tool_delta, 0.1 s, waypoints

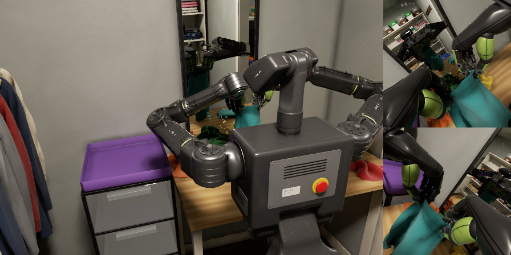R 252 419 1156, -31 95 8, -72 -29 62, 1, tips 15 40 124, 21 56 125, 4 56 125, -13 51 122, -28 53 109. L 175 418 1123, 14 95 29, -1 30 -95, 0, tips 15 -41 123, 21 -56 125, 4 -56 125, -12 -52 122, -27 -54 109. Base. Camera 1580, -2 40 92, 100 6 0

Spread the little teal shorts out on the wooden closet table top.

R449482480499501495499t500505498i500497499m500497499r500500500l500501500 L553477509502499496499t501494498i500505499m500500499r500500500l500500500 B500500500
